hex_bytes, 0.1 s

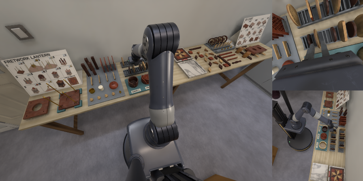R -18 565 636, -13 91 39, 95 0 31, 24. Base. Head -12 57. Camera 1486, 0 84 54, 100 0 0

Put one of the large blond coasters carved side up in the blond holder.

800800800800800800C85800800800800800
